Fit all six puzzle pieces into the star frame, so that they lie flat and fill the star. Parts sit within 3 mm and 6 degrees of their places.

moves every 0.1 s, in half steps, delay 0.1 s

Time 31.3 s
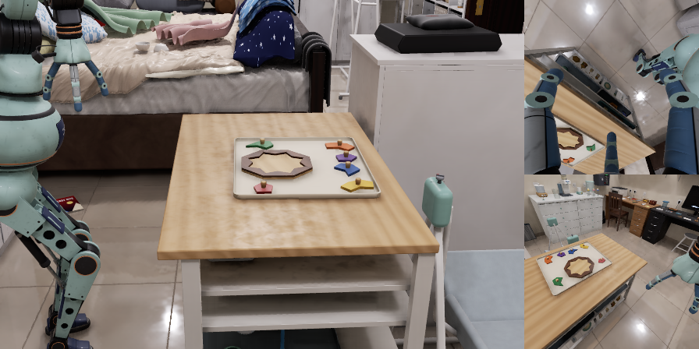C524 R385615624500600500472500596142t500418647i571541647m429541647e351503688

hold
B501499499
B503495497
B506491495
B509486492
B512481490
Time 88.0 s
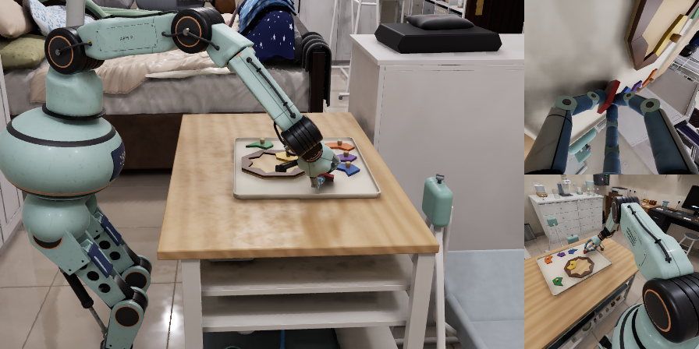C524 R542666626531564570526423559020t500478647i513509646m486509645e463571615

Rm497501501
hold
Ri501500500
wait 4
R500498498
R499498496
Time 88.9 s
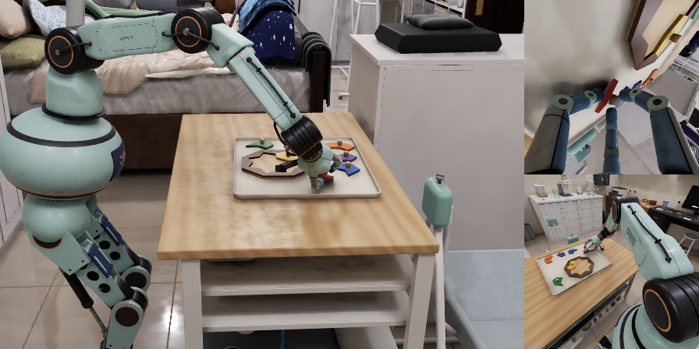C524 R542666626531564570526423559027t500477647i518511647m482510646e463571615

R497496495
R496496493
R496494493
R498494492t500501500
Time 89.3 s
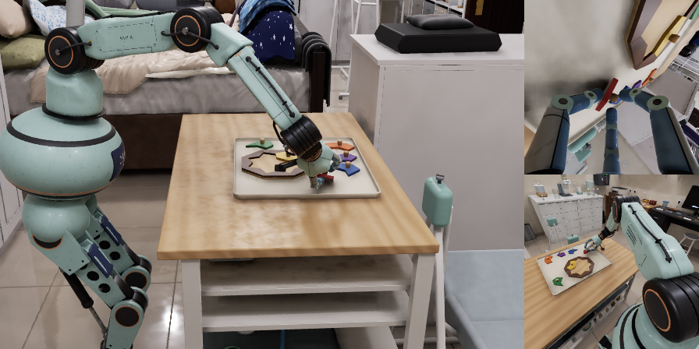C524 R541665624531564570526423559027t500477647i518511647m482510646e463570614

R496494491
R495494489
R495494489
R495494489
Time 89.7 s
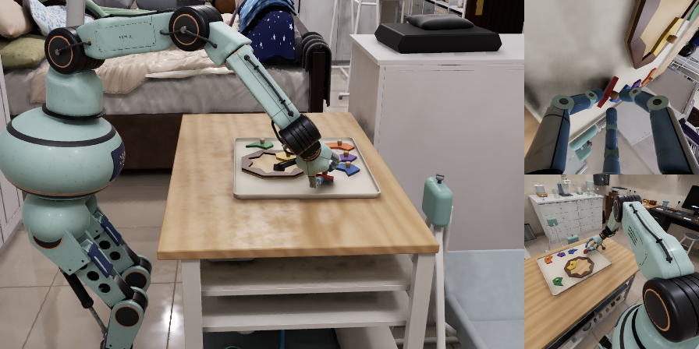C524 R540664622531564570526423559027t500478647i518511647m482510646e462570613

R495494489
R495494487
R495494487
R495494489
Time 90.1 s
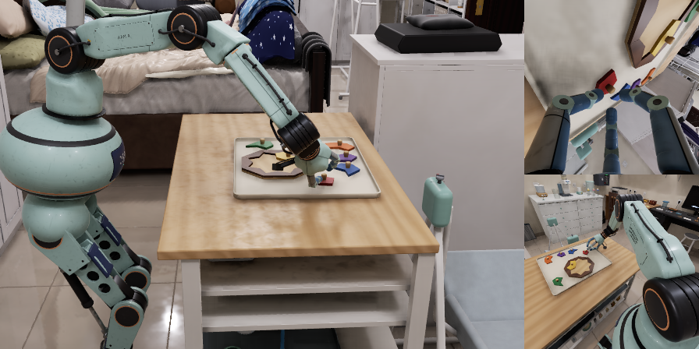C524 R539662620531564570526423559027t500478647i518511647m482510646e461569611

R496494491
R496494491
R496494491
R498494492
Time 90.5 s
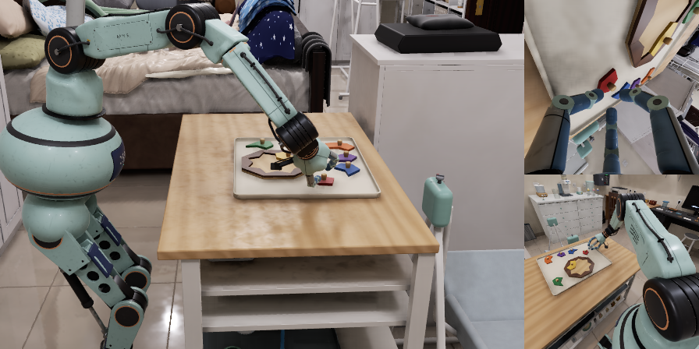C524 R538661617531564570526423559027t500478647i518511647m482510646e460568610

R499496494
hold
hold
hold
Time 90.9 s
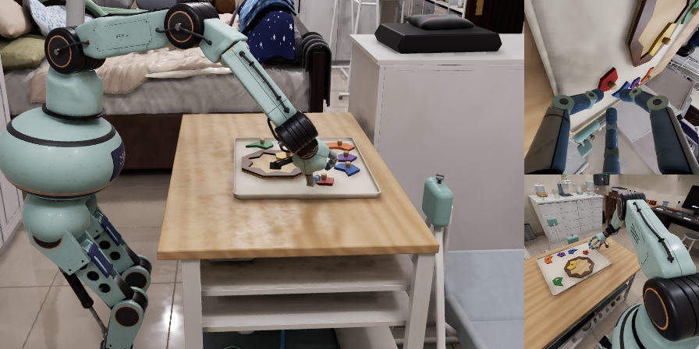C524 R538660617531564570526423559027t500478647i518511647m482510646e460568610

hold
R500496500
R500490502498502500500
R500484502495508505500
R501482504492514510500
R501484506491518513500
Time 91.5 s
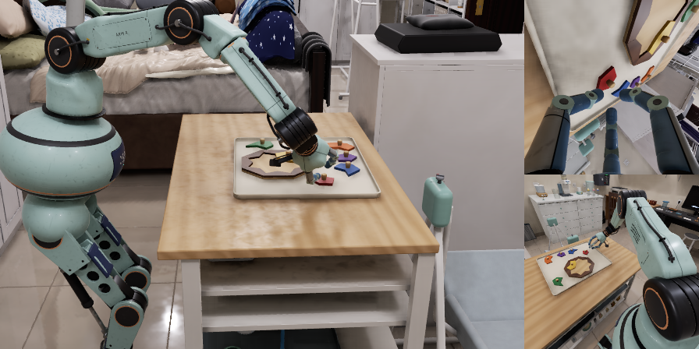C524 R538658617532567568530425559027t500478647i518511647m482510646e460562612

R502486508491520515500
R502488510491520515500
R504490509489520515500
R504492509489520515500
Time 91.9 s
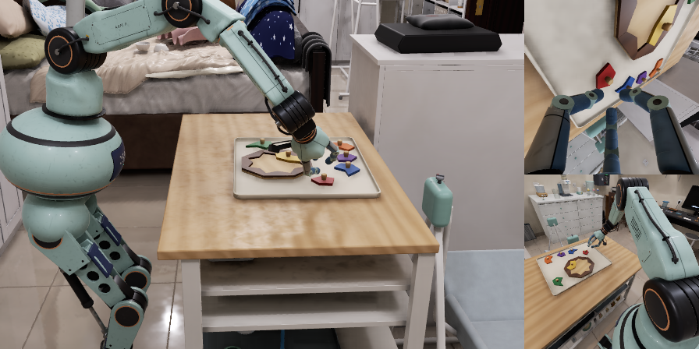C524 R539655618534574558546433558027t500478647i518511647m482510646e458554617

R505492511489520515500
R505494511488522518500
R507496513488522518500
R505496513489522515500
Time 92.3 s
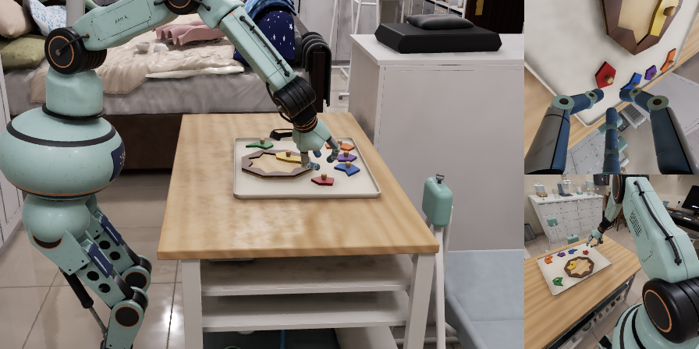C524 R540654620532582546563445554027t500478647i518511647m482510646e458548623

R505496511489520515500
R504498509491518513500
R506502509491518513500
R504500509493516512500
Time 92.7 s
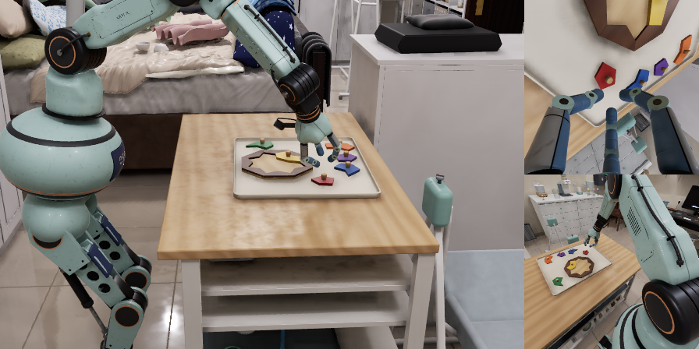C524 R541654622530588536576455548027t500478647i518511647m482510646e458546627

R504500507492514510500
R504500507492514510500
R504502507492514510500
R504502507494512510500
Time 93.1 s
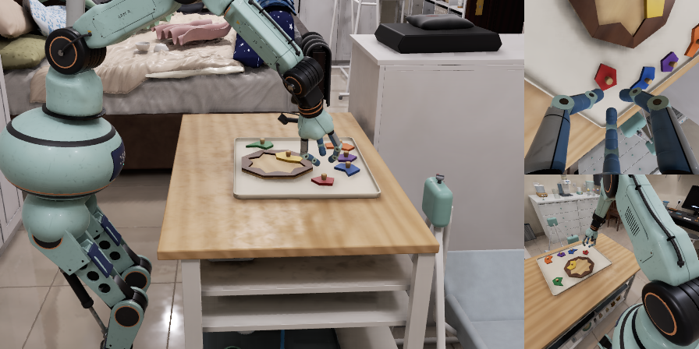C524 R541654623526593528584464541027t500478647i518511647m482510646e459545631

R504502507494512510500
R503502505494514510500
R503504505492514510500
R504504507492512510500
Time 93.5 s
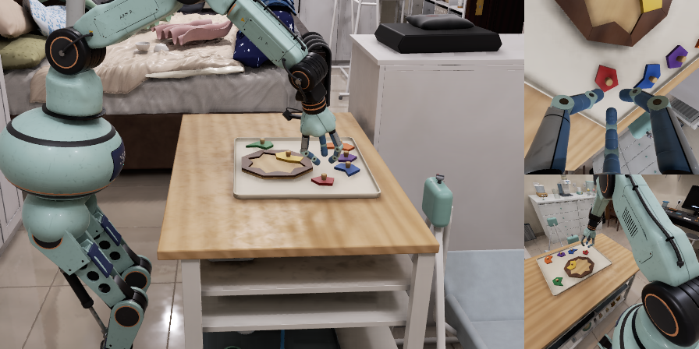C524 R542655625521595521590472534027t500478647i518511647m482510646e460546633

R504504507494512510500
R503504505494514510500
R503506505492514510500
R502506508492514510500
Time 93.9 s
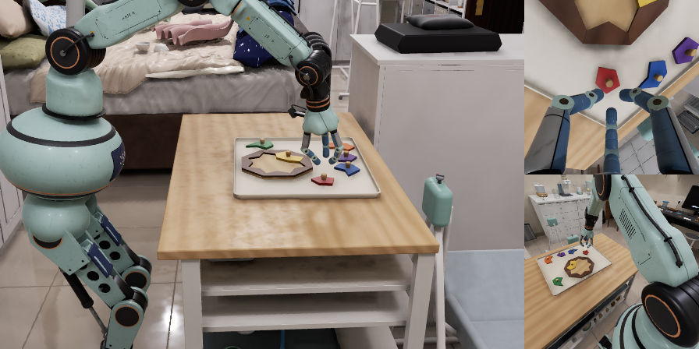C524 R543656626516598515595481526027t500478647i518511647m482510646e462548636

R504506507492516510500
R504508507490516511500
R503510505491516513500
R503514505491518513500
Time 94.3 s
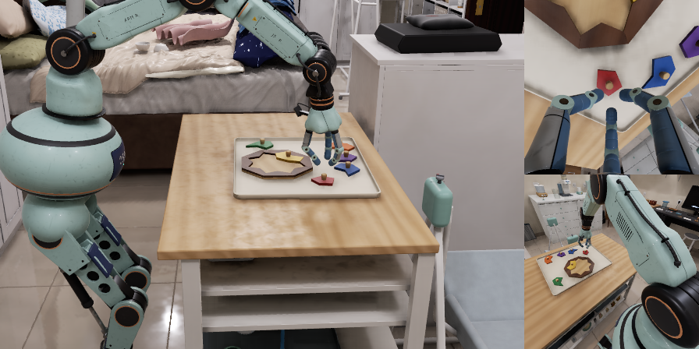C524 R543657627509599507598490516027t500478647i518511647m482510646e465552639

R503516505491518513500
R501518504492514510500
R500516500496510507500
R500516500
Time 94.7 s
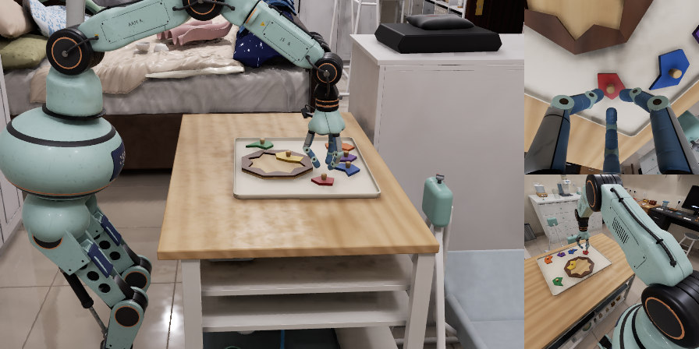C524 R543661628501600501600499504027t500478647i518511647m482510646e467558641

R500514500
hold
hold
hold
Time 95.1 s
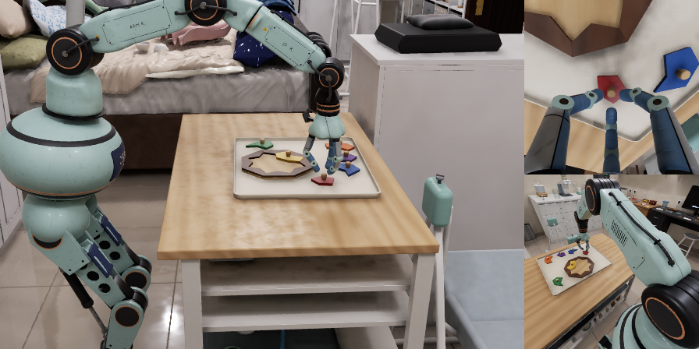C524 R543663627500600500600500503027t500478647i518511647m482510646e468559641

hold
hold
R500504500500506500500
R500506502500512500500
R500510502500518500500
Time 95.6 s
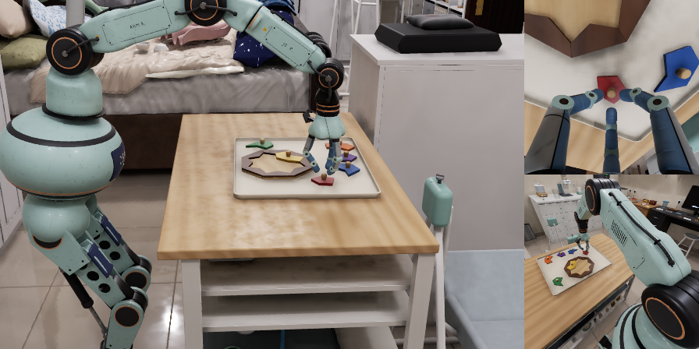C524 R543664628500600500600500499027t500478647i518511647m482510646e468560641

R500512500500520500500
R500512500500522500500
R500512500500522500500
R500512500500522500500
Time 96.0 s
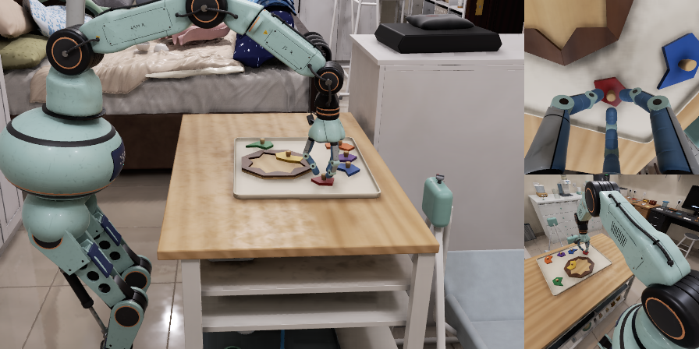C524 R543666628500600500599500483027t500478647i518511647m482510646e469561641

R500512500500522500500
R500510500500518500500
R500508500500514500500
R500504500
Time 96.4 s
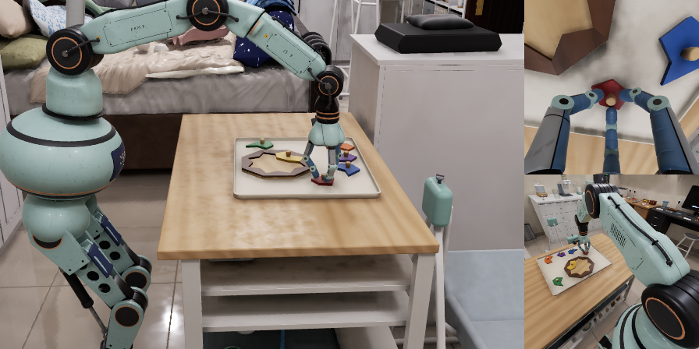C524 R543669628500600500595500469027t500478647i518511647m482510646e469563640

hold
hold
Rt500506500i496497500m504498500
hold
Rt500506500i496497500m504498500
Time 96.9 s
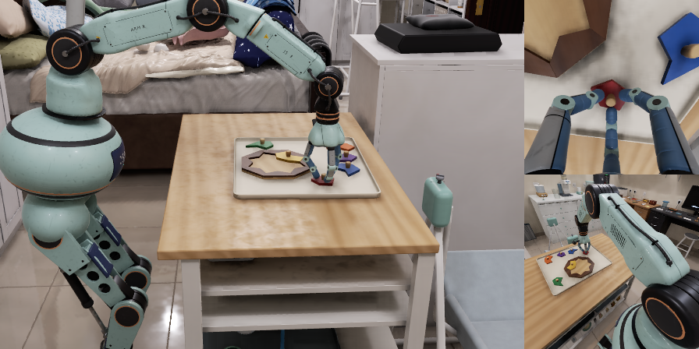C524 R543669628500600500595500469021t500482647i516509647m484509646e469563640

Rt500506500i495497500m504498500
Rt500506500i495498500m504498500
Rt500506500i495498500m504498500
Rt500502499i499499499m501500500
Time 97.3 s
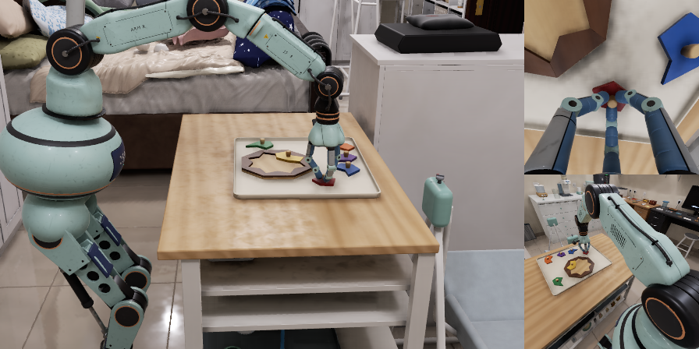C524 R543669628500600500595500469012t500488648i512507647m487508647e469563640

Rt500506496i493495495m507496496
Rt500510494i487492492m513492492
Rt500513492i483490489m517490489
Rt500513493
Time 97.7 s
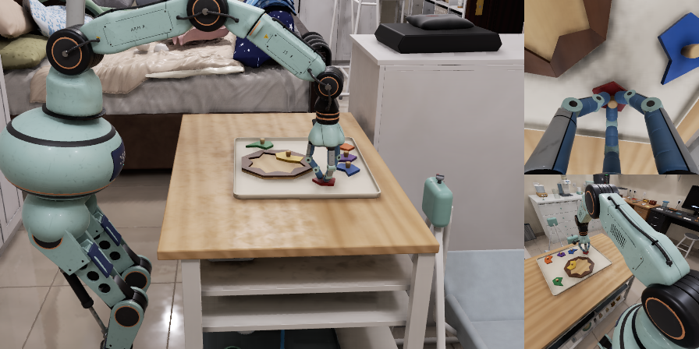C524 R543669628500600500595500469009t500489646i512507646m488507646e469563640

Ri484491490
Rt500512494m515491491
hold
hold
R500494500
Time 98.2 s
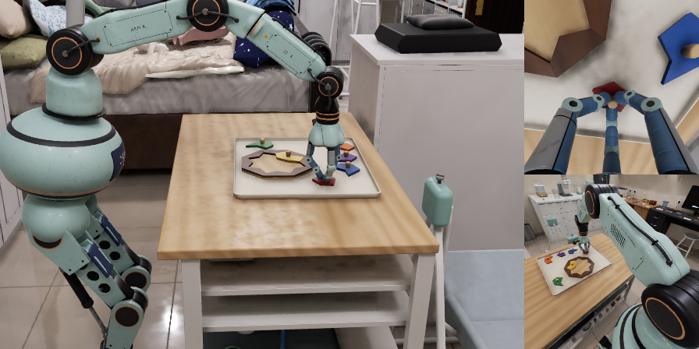C524 R543669628500600500595500469009t500489646i511506646m488507646e469563640

R500488500
R500484500
R500482500
R500478500
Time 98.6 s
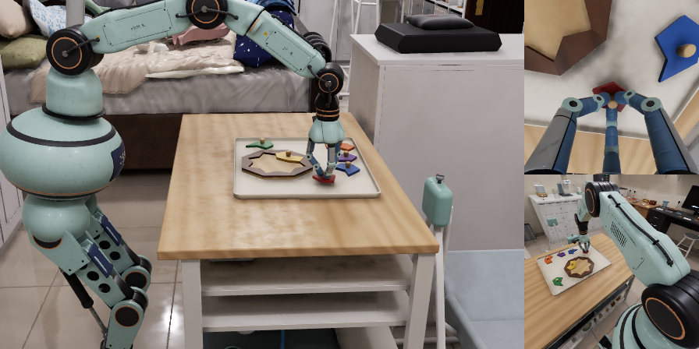C524 R543666628500600500595500469009t500489646i511506646m488507646e468561641

R500476500500498500500
R497476503500484500500
R495480505500472500500
R494482508500466500500
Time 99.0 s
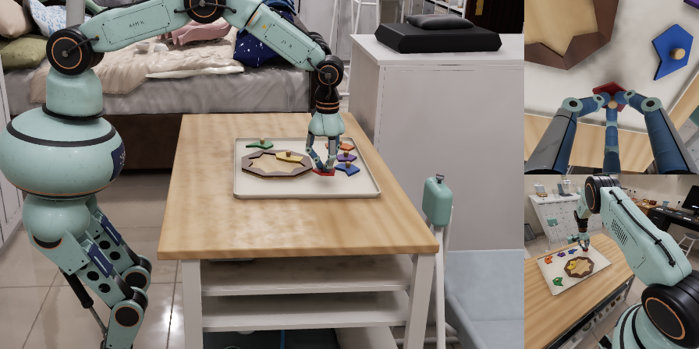C524 R543661628500600500598500479009t500489646i511506646m488507646e467557641

R494486510500464500500
R492490510500464502500
R492492510500466502500
R490492511500466500500
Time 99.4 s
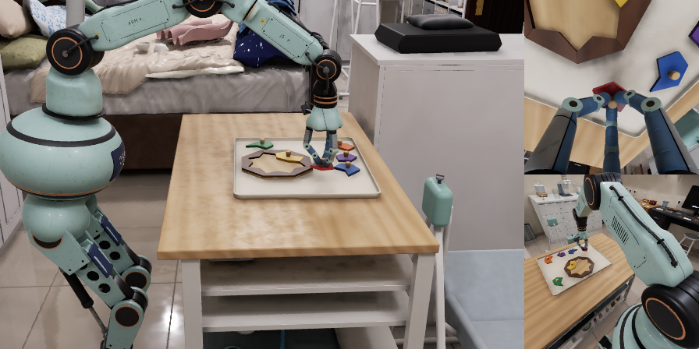C524 R541658630500600501600500506009t500489646i511506646m488507646e466554642

R490494511500464500500
R492496510500464500500
R492496510500466500500
R494494510500466500500
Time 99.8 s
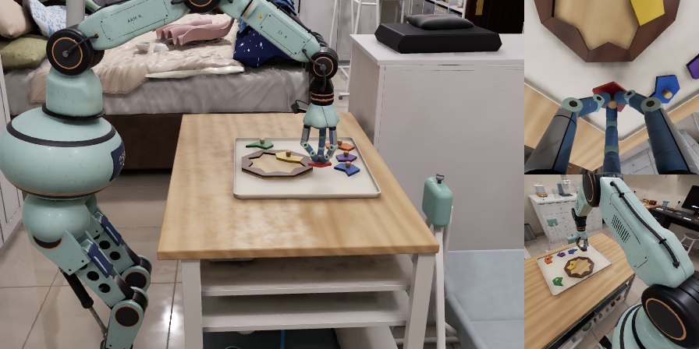C524 R539657633500600500595500531009t500489646i511506646m488507646e465551643

R492496510500464500500
R492498510500464500500
R492498510500466500500m516491490
R492498510500466500500
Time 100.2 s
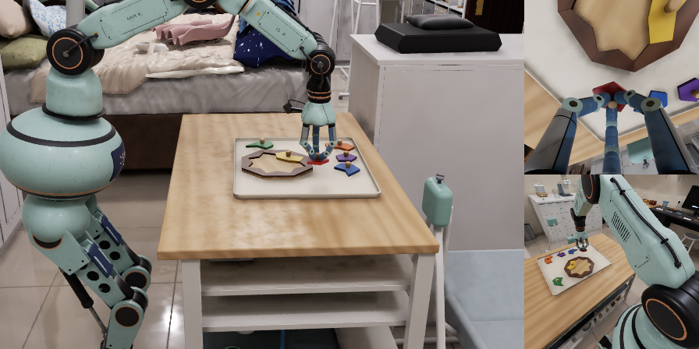C524 R538656635500600500583500555009t500489646i511506646m488507646e464549645

R494498510500466500500
R494498508500464500500
R492498508500464500500
R494498508500466500500
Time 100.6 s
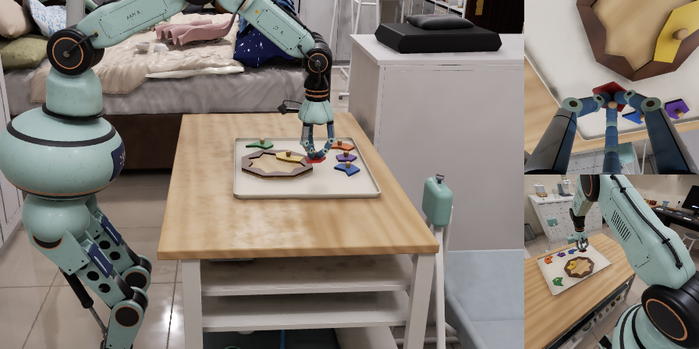C524 R536656637500600500566500575009t500489646i511506646m488507646e463547646

R494498510500466500500
R494500510500466502500
R494498510500464500500
R494498510500464500500
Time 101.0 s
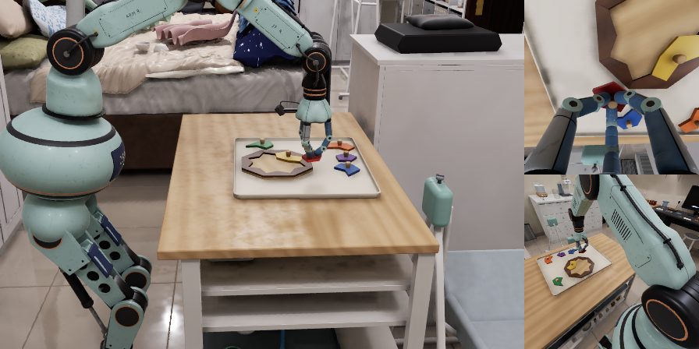C524 R535656639500600500544500590009t500489646i511506646m488507646e463546647

R494498508500466500500
R492500508500466500500
R492500508500464500500
R492500510500464500500
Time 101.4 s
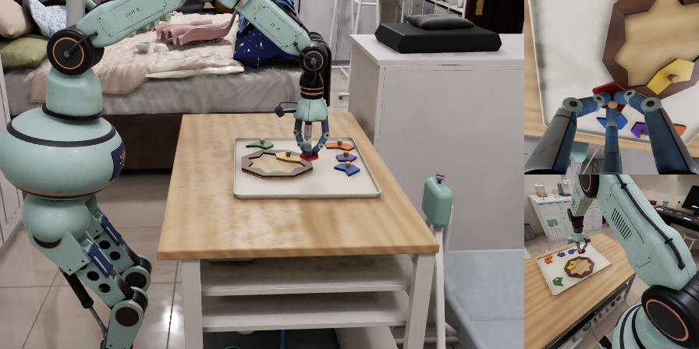C524 R533656641500600500519500598009t500489646i511506646m488507646e462544648

R494500508500466500500
R494500508500466500500
R494500508500466500500
R492500510500464500500
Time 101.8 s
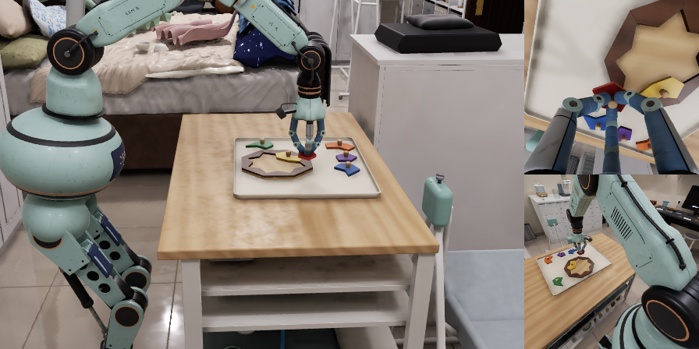C524 R532656642500600500493500600009t500489646i511506646m488507646e461543648

R492500510500464500500
R492500510500466500500
R492500510500466500500
R492500510500464500500
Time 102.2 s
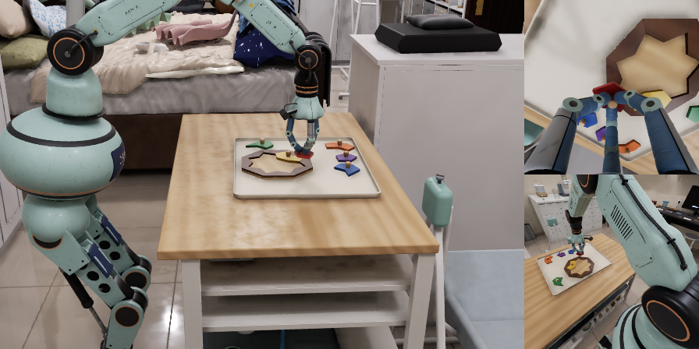C524 R530656645500600500467500594009t500489646i511506646m488507646e460542650

R492502510500466500500
R492502510500466500500
R492502510500466500500
R492502510500464500500i483492491
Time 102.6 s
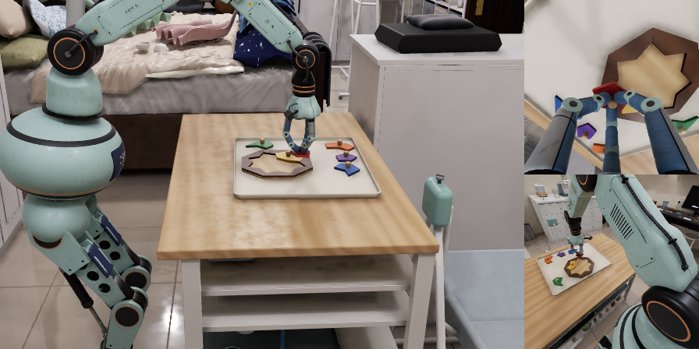C524 R529656647500600500443500582009t500489646i511506646m488507646e460541651

R490504511500464500500
R491504513500464500500
R491506513500466500500
R489508513500466500500
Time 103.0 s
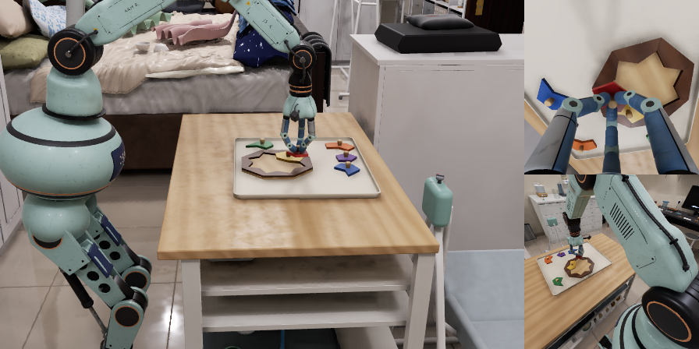C524 R527657649500600500424500564009t500489646i511507646m488507646e459540652

R489510513500466500500
R492516510500474500500
R497522505500482500500
R498522500500490500500
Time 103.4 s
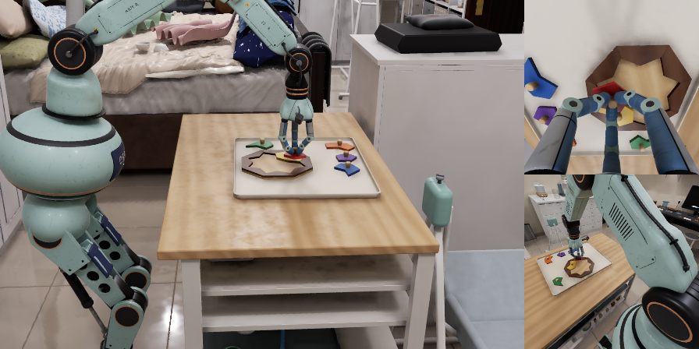C524 R525660652500600500412500548009t500489646i511507646m488507646e460540653

R500518500
R500516500
R500512500
R500508500
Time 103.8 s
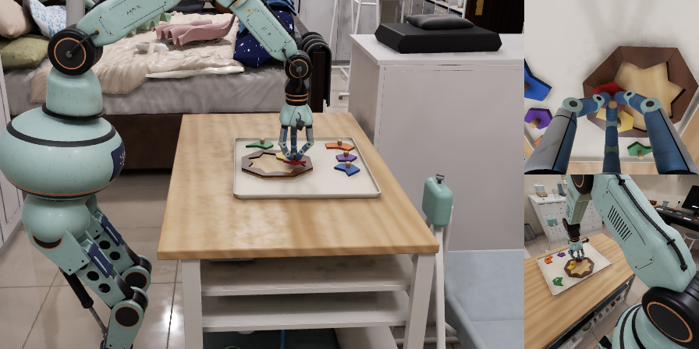C524 R525664652500600500411500547009t500489646i511507646m488507646e461542653

hold
Rt500511495i484491490m517492490
hold
hold
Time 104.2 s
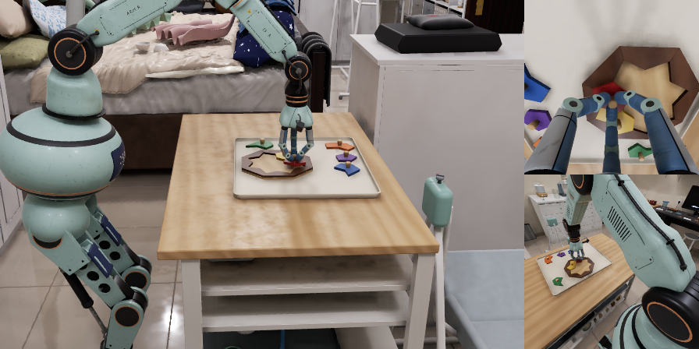C524 R525664652500600500412500547009t500489646i511507646m488507646e461543653

hold
R499502502502500500500
R497504505504498499500
hold
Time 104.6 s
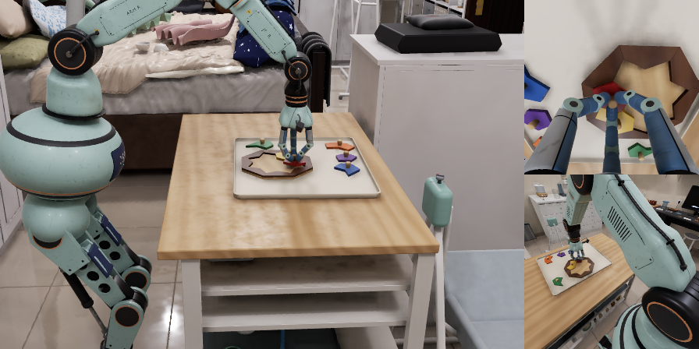C524 R525665652500600501411500546009t500489646i511507646m488507646e461543653

hold
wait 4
R500502500
hold
R500504500500502500500
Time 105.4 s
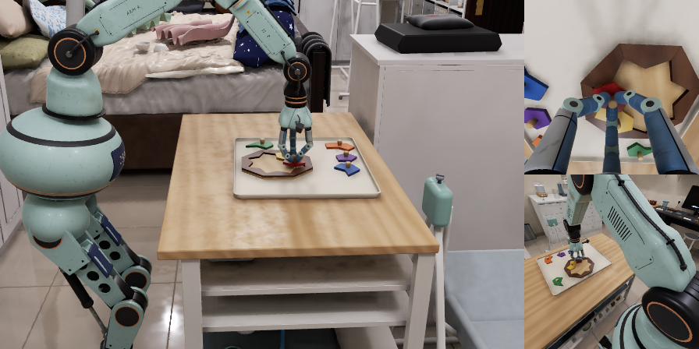C524 R525665652500600501411500546009t500489646i511507646m488507646e461543653

R500504500
R502506500
R502504500500502500500
R502504500
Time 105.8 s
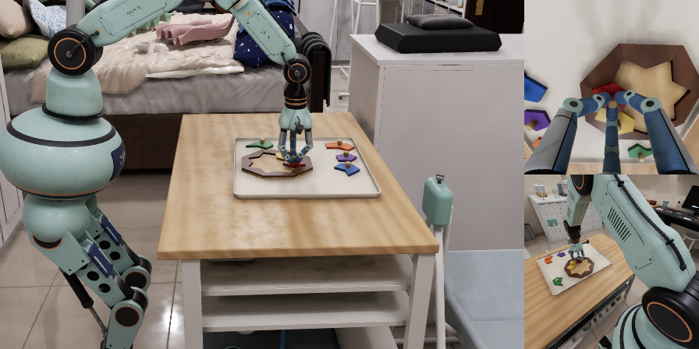C524 R525666652500600501412500547009t500489646i511507646m488507646e462544653

R502504501
hold
R500502500
hold
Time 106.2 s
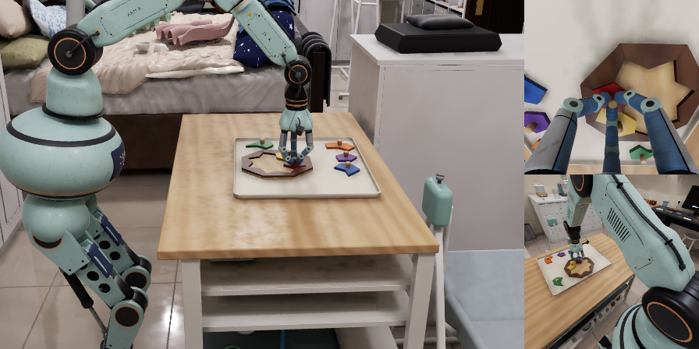C524 R525667652500600501412500547009t500489646i511507646m488507646e462544653

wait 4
Rt500506497i491496495m509495495
R500502500t500499500i499500500m501500500
Rt500498500i502501500m498501500
Rt500496500i503502500m497502500
Rt500489500i508505500m492505500
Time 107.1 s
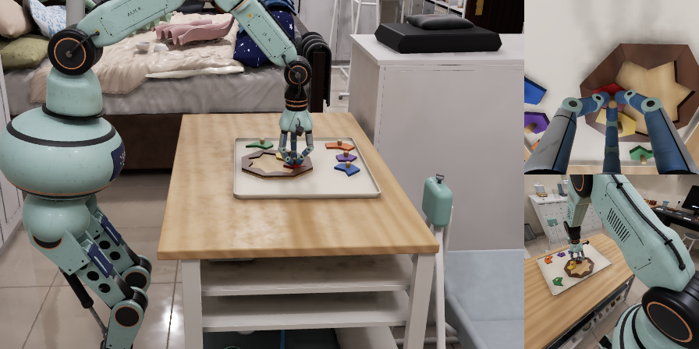C524 R525667652500600501412500547013t500487647i513508647m487508646e462544653

Ri508505500m491505500
Rt500493500i505503500m495502500
Ri502501500m499500500
hold
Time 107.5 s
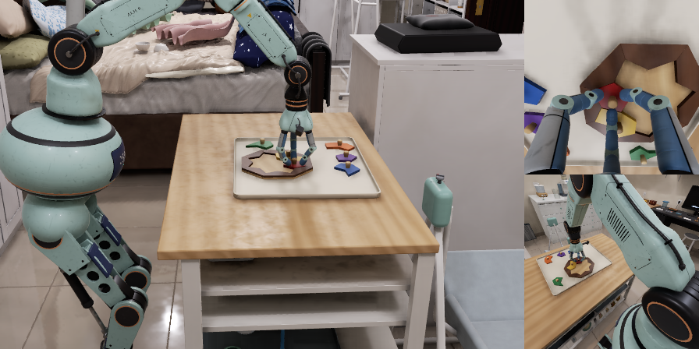C524 R525667652500600501412500547030t500477647i520512647m480512646e462544653

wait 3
R500498500
hold
R500498500
R500496500
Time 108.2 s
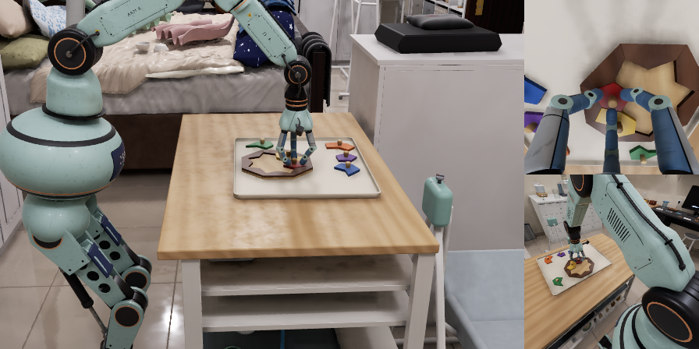C524 R525667652500600501412500547030t500477647i520512647m480511646e462544653

R500494500
R500494500
R500494500
R500490500
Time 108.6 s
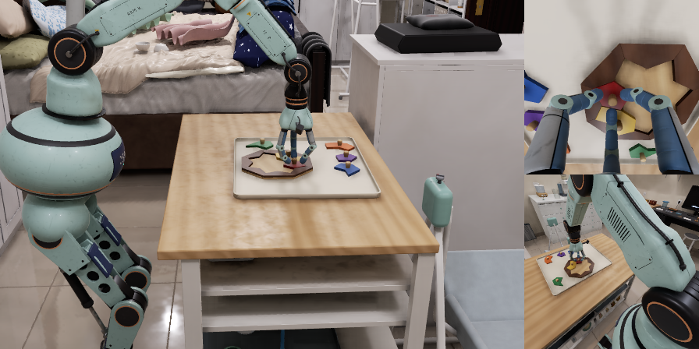C524 R525665652500600501412500547030t500477647i520512647m480511646e462543653

R500488500
R500488500500502500500
R500488500
R500486500
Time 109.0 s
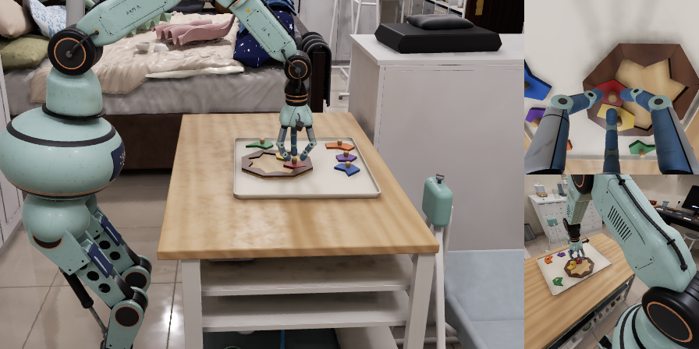C524 R525663652500600501412500548030t500477647i520512647m480511646e461542653

R500486500
R500488500
hold
R502498500
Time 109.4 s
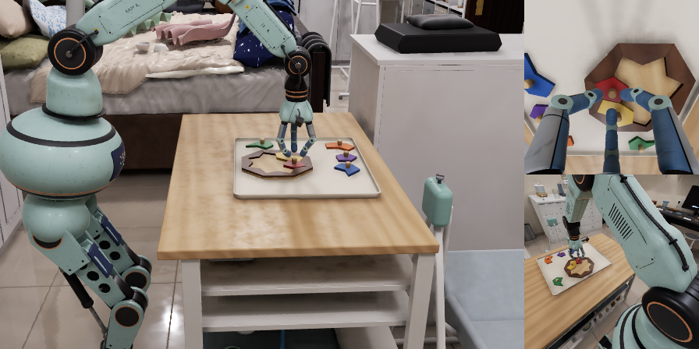C524 R525660652501600501412500548030t500477647i520512647m480511646e460540653

hold
R500500500
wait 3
R500494500t500503499i497498499m502499499
R500488502t500507498i492495497m508496497
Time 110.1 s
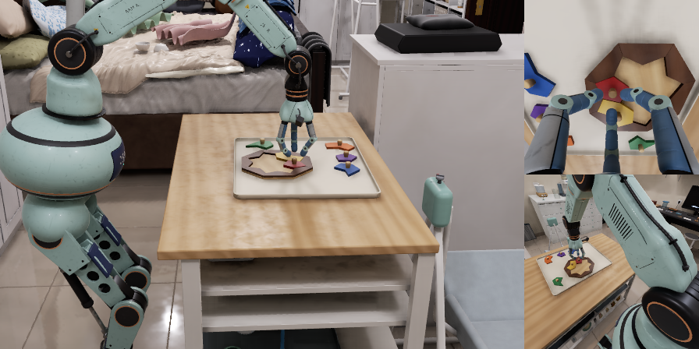C524 R525660652500600501412500548030t500477647i520512647m480511646e459540653

R503486505500502500500t500503499i497498499m503498499
R508488508502506500500t500506498i492495497m508495497
R512490514502508500500t500497501i503502502m497501502
R515492519500510500500
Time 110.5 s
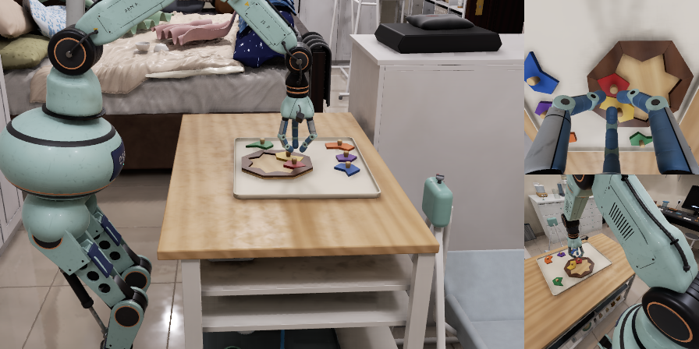C524 R526658654501600502414500551016t500483645i513508644m487508644e459539654

R520494522500514500500
R523494527502520500500
R526496530503526497500
R529496534503528497500
